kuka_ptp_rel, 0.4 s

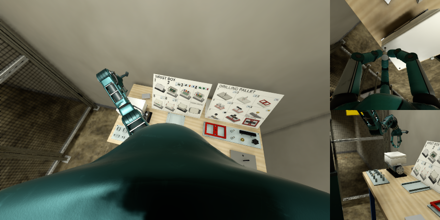R joints -37 40 72 -15 -74 -158, 552 317 208, 1 0 -100, -97 -24 0, 14, tips 0 -16 152, 13 8 151, -13 7 152. Torso joints 826. Base. Camera 93 1 853, 45 1 -89, 1 -100 0

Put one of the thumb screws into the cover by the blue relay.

PTP_REL {A1 0.10, A2 -0.34, A3 -0.60, A4 0.31, A5 0.59, A6 0.08}
GRIP(0.6)
